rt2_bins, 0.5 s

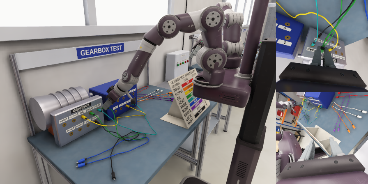R 347 -346 1213, 11 72 -68, 64 -58 -51, 50. L 488 429 1033, 61 20 -77, -31 95 0, 13. Base. Camera -156 966 1431, 58 -73 -36, -78 -62 0

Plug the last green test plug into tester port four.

0 128 128 128 128 128 128 120 140 36 131 128 127 104 255 128 128 128
